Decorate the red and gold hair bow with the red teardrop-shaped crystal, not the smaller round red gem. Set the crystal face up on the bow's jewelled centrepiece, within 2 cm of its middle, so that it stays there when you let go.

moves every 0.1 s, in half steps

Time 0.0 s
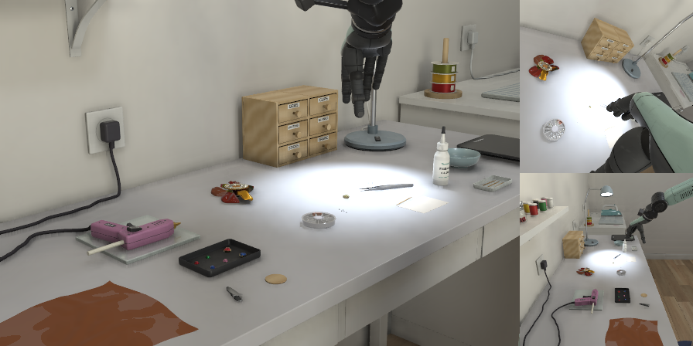C516 R537553527500600501500499600096t515488623i521606624m504606625r487607622l472604602e578458423

hold
Rm500498500
Ri498500500m500481499r500489501l500498501
Ri496500500m500456485r500458494l502476507
Ri495500500m502445462r502437467l506446496
Rm502459456r503449447l507439468
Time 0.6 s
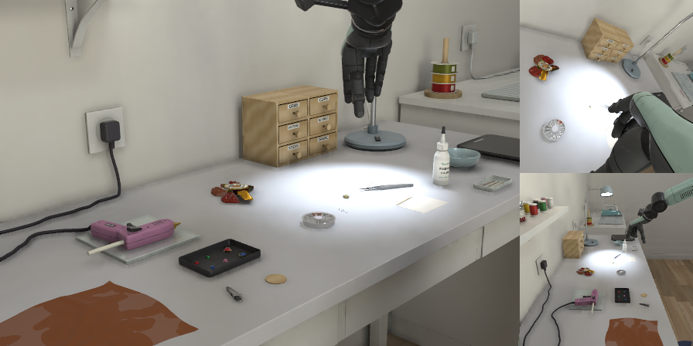C516 R537553527500600501500499600076t515488623i517605624m505553599r488550603l476563606e578458423

Ri498500500m502482469r502477457l505461455
Rl501488464
Rm500499494r500500496l500500486
Rm500500495r500500498l501500497
R489506495500502500500r500500498l501500498
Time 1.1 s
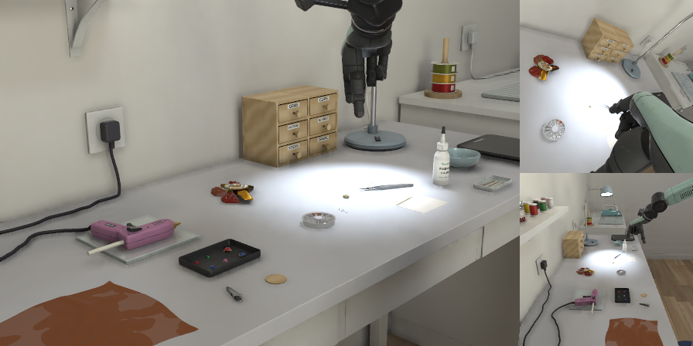C516 R537553527500600501500499600072t515488623i516605624m506543575r490540570l479538563e578458423

R471514485497506501500r500500498
R446526473494510501500r500500498
R424536462492514502500r500500498l500501499
R405544454490516500500r500500498
R394550449490518500500l500501499
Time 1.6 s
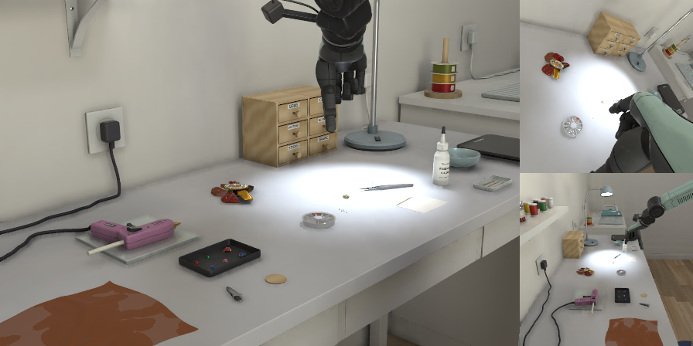C516 R525559521499600496508504600072t515488623i515605624m506544574r490540567l479539560e569460422

R390554444490518500500
R387558442491518503500
R387560442491516503500
R389562443491516503500
R389564443491516503500
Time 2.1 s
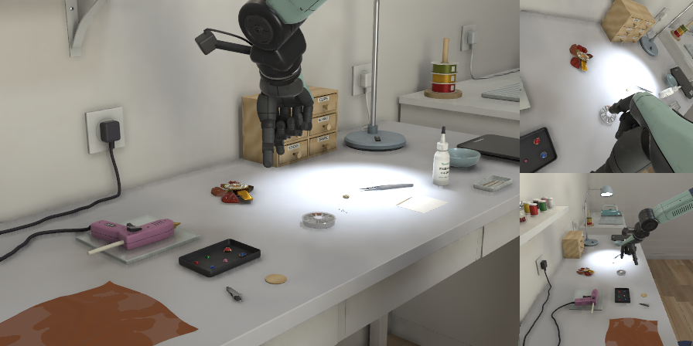C516 R503571509497599490520510598072t515488623i515605624m506544574r490540567l479539560e552469419

R390566444490516500500
R398568447490518500500
R409570452489518502500e427562493
R427566462491516503500
R447560471493514503500
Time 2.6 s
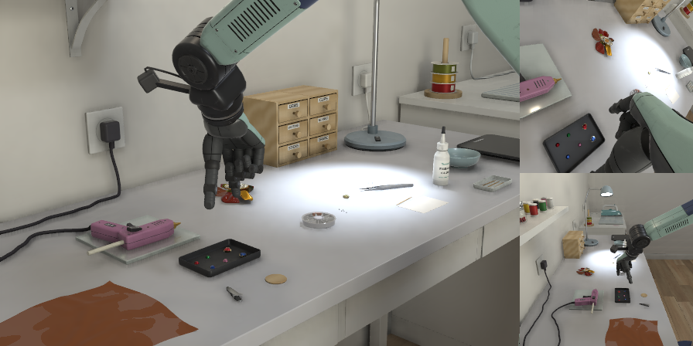C516 R484584499495599484531517594072t515488623i515605624m506544574r490540567l479539560e537481417

R466542482494510501500
R484524491
hold
hold
hold
R503524499
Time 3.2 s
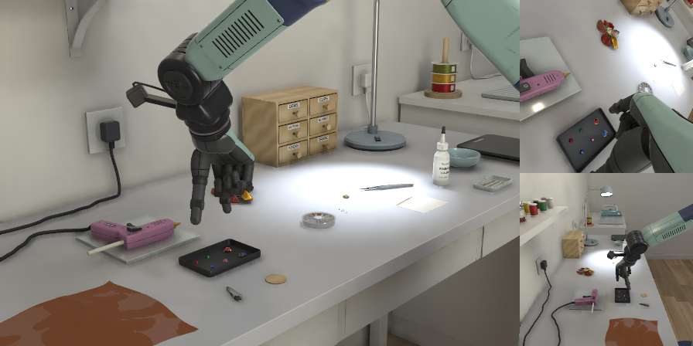C516 R481588498494598482534519592072t515488623i515605624m506544574r490540567l479539560e533485418

R506548502
R507566500
R509568501
R506558499
R504548501
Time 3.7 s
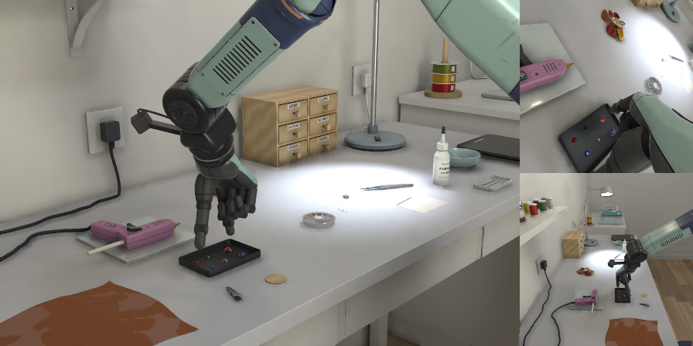C516 R482598498494598482534519592072t515488623i515605624m506544574r490540567l479539560e529489419

R502530501
R502518501
R498508496
R497504491
R491502484
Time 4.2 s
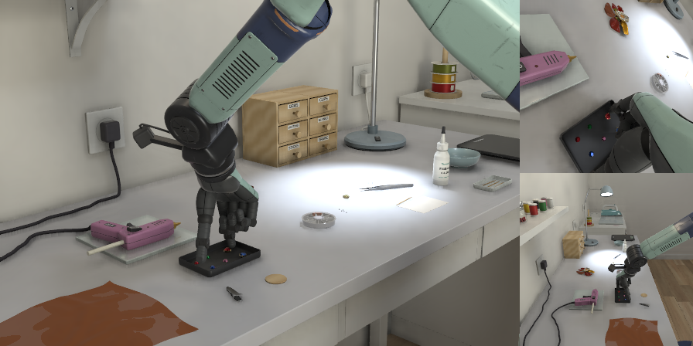C516 R482603498494598482534519592072t515488623i515605624m506544574r490540567l479539560e527491419

R489500480
R488500479
R486500478
R489500480
R493498485
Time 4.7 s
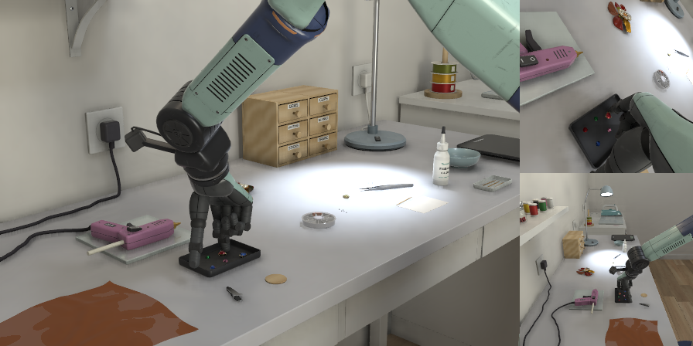C516 R480603493494598482534519592072t515488623i515606624m506544574r490540567l479539560e527492417

R497488493
R502480501t500505501i500496501
R509478518506500499500
R518484534512500496500t500509501i500491501
R526502547520500492500t500512499i500485496
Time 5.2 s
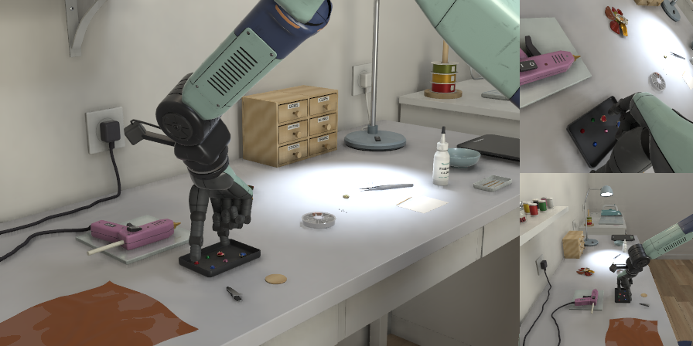C516 R481600495494599485534516593063t515494624i516600625m506544574r490540567l479539560e528490416

R526520550526500491500t500513496i500487495
R522532542526500491500t500512490i500486485
R515538527522500493500t500513484i500488486
R509528516t501510486i501490489
Rt501512491i501490496
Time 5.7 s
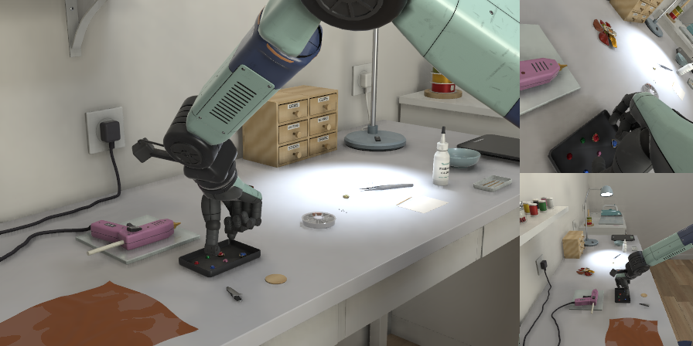C516 R485605502499600499534502594032t516513612i516577610m506544574r490540567l479539560e523499411

Rt501510497i501490499
Rt501512499i501495500
Ri501495500
Rt499497500i500498499r500501499l500500499
Rt500502498i502490496m500500498r500500497l500500498
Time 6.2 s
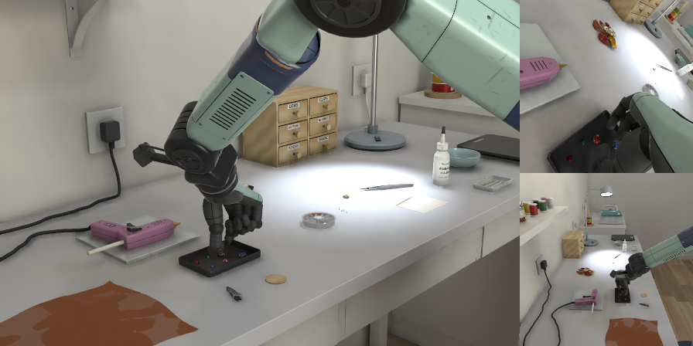C516 R485606503500600500534500594012t517528606i518566608m506543574r490540566l479539560e522499411

Rt500499500i500498500m500500501r500501500l501500500
Rt501502500m500500501r500500501l500500501
Ri499501501m500500501r500500501l500500501
R494506501t500501501i499501501
R489510502t500502500
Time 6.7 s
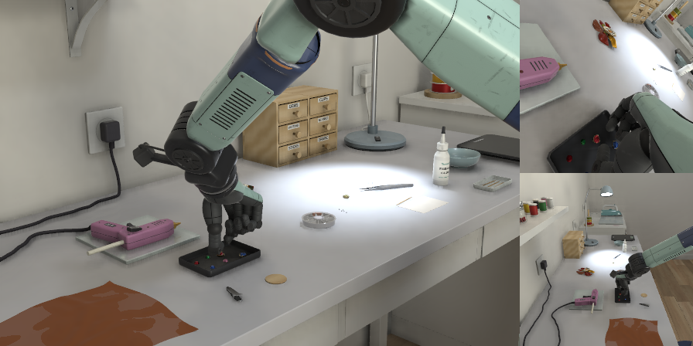C516 R485606503500600500534500594010t517528606i518563607m506543574r490540566l478539560e522499411

R486516503
R492518502i500501500
R494516501
R500514500
R500510500
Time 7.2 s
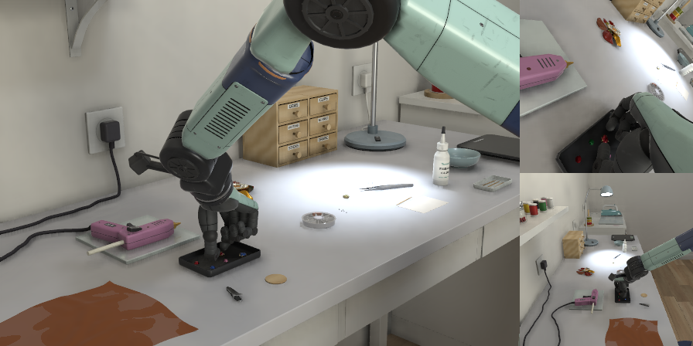C516 R483609504500600500534500594009t517530606i518565608m506543574r490540566l478539560e520502412

hold
hold
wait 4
R500502500
Rt500503500i500496500
Rt500505500i500495500
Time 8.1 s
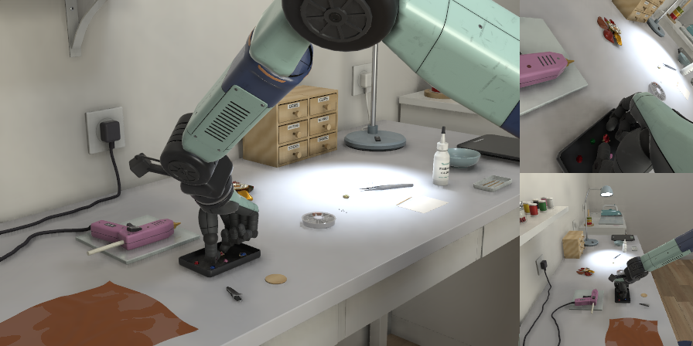C516 R483610504500600500534500594008t517530606i518564608m506543574r490540566l478539560e520503412

hold
Ri501495500
Ri501495500
Rt500501500i501495500
Rt500498500i500499500
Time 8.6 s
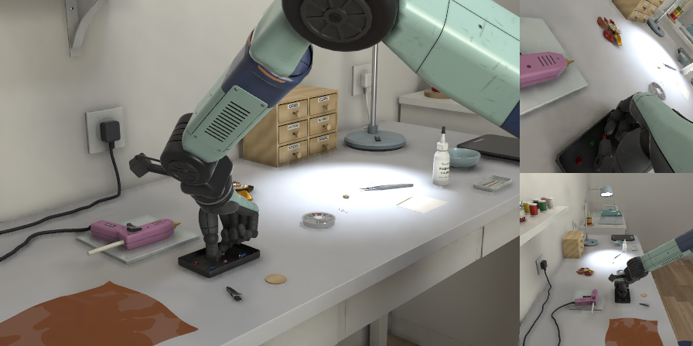C516 R483610504500600500534500594001t517534606i519557608m506543574r490540566l478539560e520502412

Rt501501499i500498499m500500499r500500499l501500499
Rt501502498i500498498m500500497r500500497l501500497
Rt500504498i500497498
Rm500500497r500500497l500500497
Rt500503499m500500497r500500497
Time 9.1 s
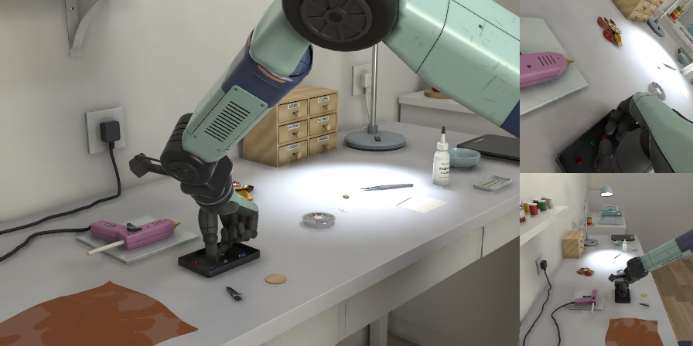C516 R483610503500600500534500594000t518535605i519557607m506543571r490540563l479539557e520502412

Ri500496499m500500497l500501498
Rt500504499m500500497r500501498l500501498
hold
Rm500501498r500501498l500501498
hold
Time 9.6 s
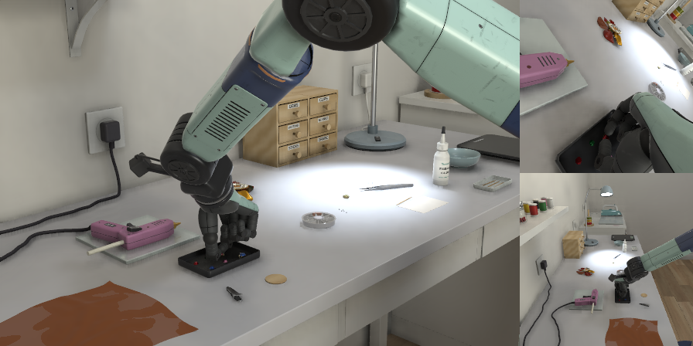C516 R483610504500600500534500594000t518535606i519557607m506544567r490541560l478541554e520502412

hold
Ri501496498m500500499r500501499
hold
hold
hold
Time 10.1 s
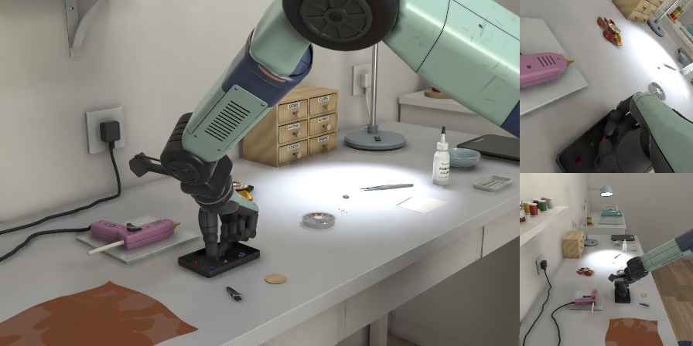C516 R483610504500600500534500594001t518535606i519557607m506544565r490542558l478541553e520502412

hold
hold
hold
hold
hold
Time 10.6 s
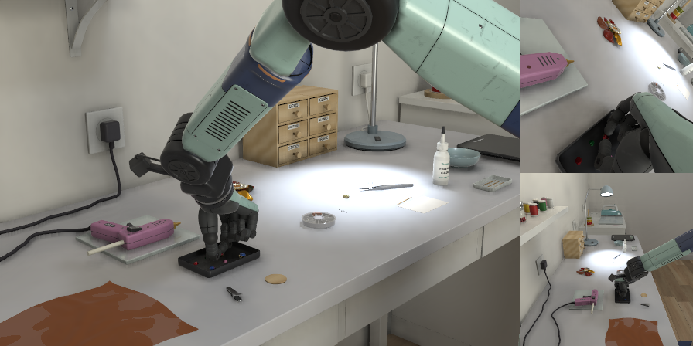C516 R483610504500600500534500594001t518535606i519557607m506544565r490542558l478541553e520502412

hold
hold
hold
hold
hold
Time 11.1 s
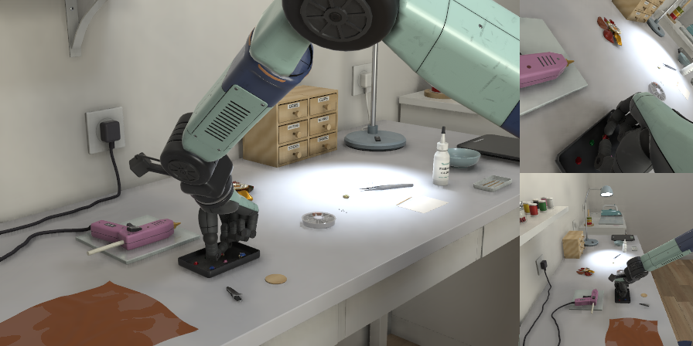C516 R483610504500600500534500594001t518535606i519557607m506544565r490542558l478541553e520502412

hold
hold
R500498500m500501499r500501499l500500499
R500492500t500503499i500497499
R500484500t500502499i500498500
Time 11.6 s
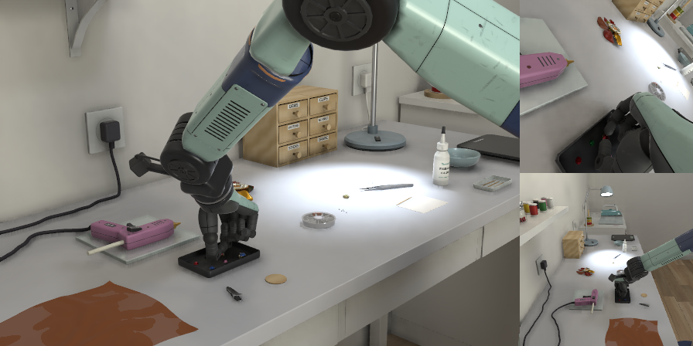C516 R483610503500600500534500594001t517535606i519556607m506545565r490542558l478541552e520502412

R499476502i500499500m500499501r500500501l501500501
R500466510t500501499m500499503r500499502l501499502
R500458522r500499503l501499503
R504454547m500500503
R507456571m500500503r500499502l500500502
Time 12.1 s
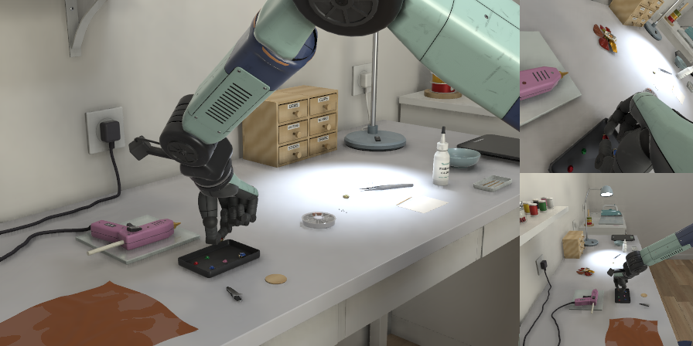C516 R483604505500600500534500594001t517535606i519557608m506544567r490542560l479540554e522499413

R511462597501500498500i500499499
R510466616m500500502r500499502l500500502
R512474627t501500500
R513482633m500500501
R515486634m500500501
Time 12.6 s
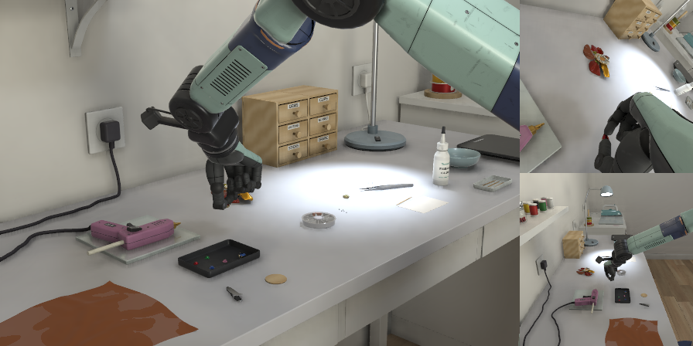C516 R485597528501600501534499594001t518535606i519557608m506544570r491540563l479540557e522499429

R515492634502500501500t499501500
R515496634
R513500636i500499500m500500501
R513504636t500501500
R515508634
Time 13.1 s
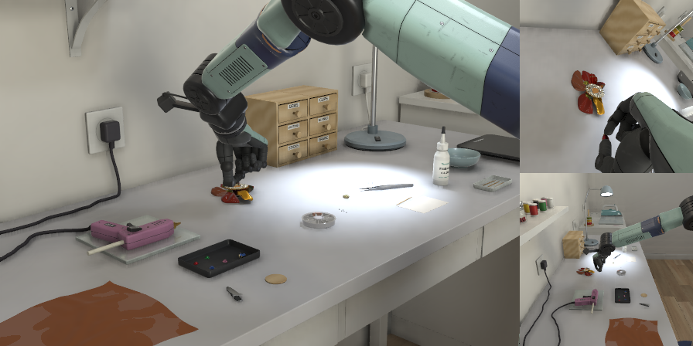C516 R488596555501600501535499594000t517535606i518557608m506543571r491540563l479540557e522506450

R514512624r500500501
R512516610503500499500
R508520583
R505522559
R502518533
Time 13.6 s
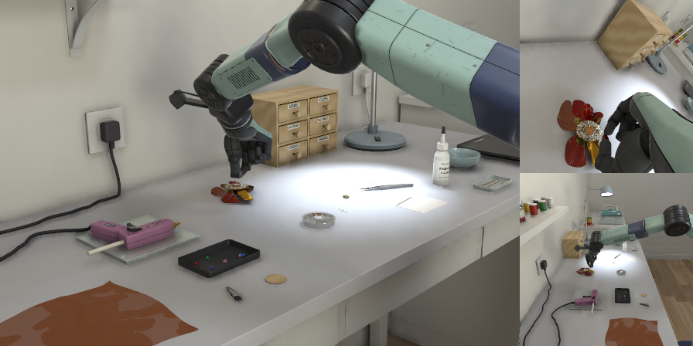C516 R490599575501600502535498594000t517535606i518557608m506543571r491540564l479540557e525517468

hold
hold
R502500501
hold
hold
R491506506
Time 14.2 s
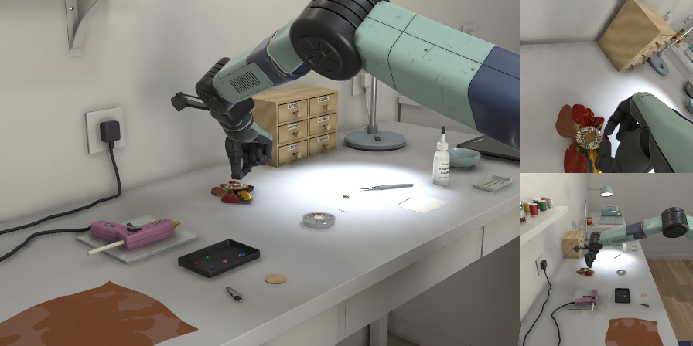C516 R490600577501600502535498594000t517535606i518557608m506543571r491540564l479540557e525518469

R483514510
R480520511
R485522507
R491518503
R496514502
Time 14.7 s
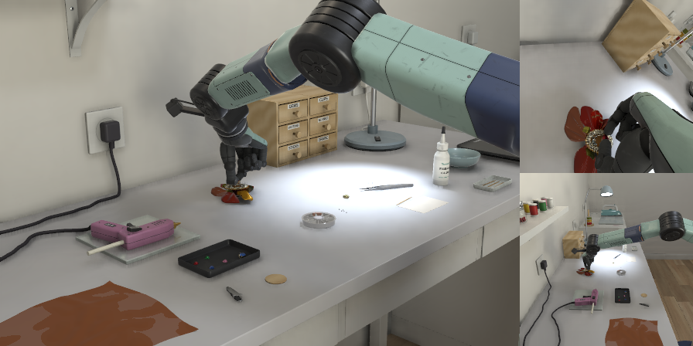C516 R487604579501600502535498594000t517535606i518557608m506543571r491540564l479540557e525523472

R499508502
hold
hold
hold
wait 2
Rt500499500i500501500
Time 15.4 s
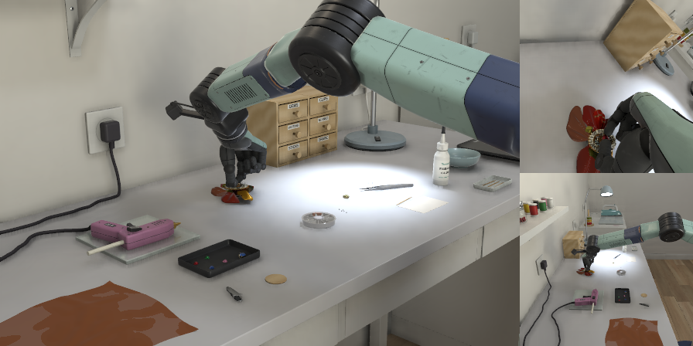C516 R487605579501600502535498594000t517535606i518557608m506543571r491540564l479540557e525524472

Rt500496500i500504500
Rt500494500i499506500
Rt500494501i499508500m500500501r500500501l500499501
Rt500497500m500500502r500500502l500500501
Rl500500502
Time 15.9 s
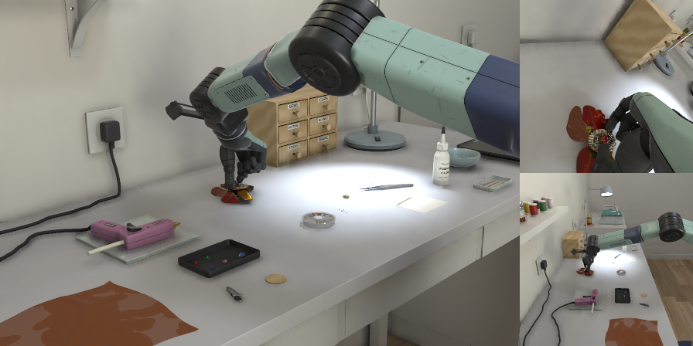C516 R487605579501600502535498594011t517529607i518565608m506543572r491540564l478539558e525524472

Rm500500502
R500494500
R500484500t499494500i499505499l500499501
R501466498t499490500i499509499
R502446494
R507416483
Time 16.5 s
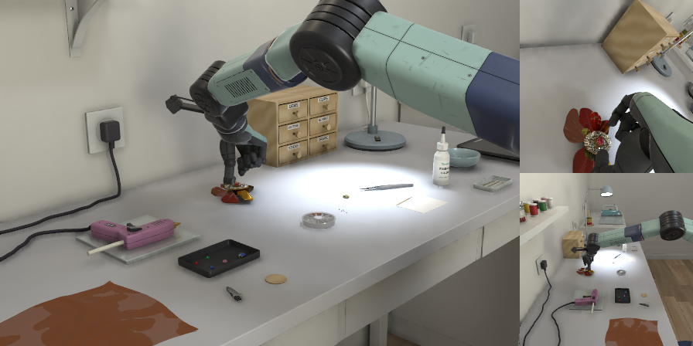C516 R487601579501600502535498594023t516520606i517574607m506543574r491540566l478539560e526521471

R510396471
R516392460
R517408458
R513442467e506450460
R508470481e501476477
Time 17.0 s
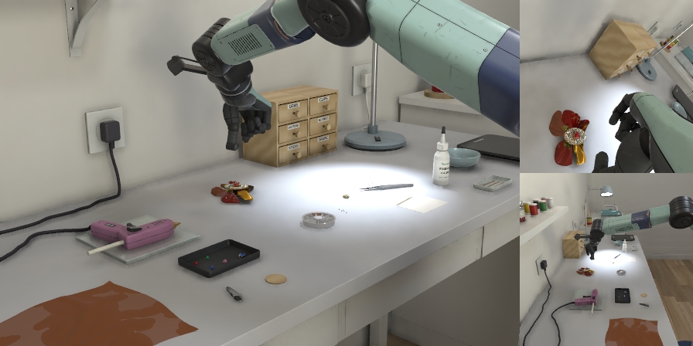C516 R489583573501600502535498594025t516519606i516575607m506543574r491540566l478539560e528506463

Re498494489
hold
hold
hold
hold
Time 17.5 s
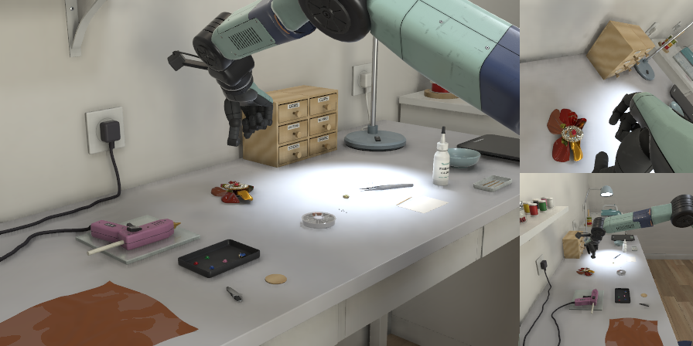C516 R490581571501600502535498594025t516519606i516575607m506543574r491540566l478539560e527506462

hold
hold
hold
hold
hold
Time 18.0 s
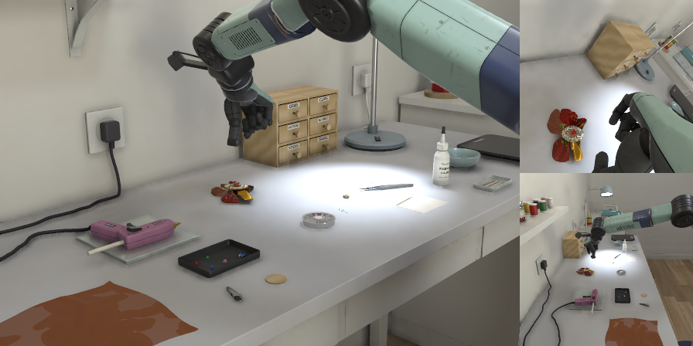C516 R490581571501600502535498594025t516519606i516575607m506543574r491540566l478539560e527506462

done
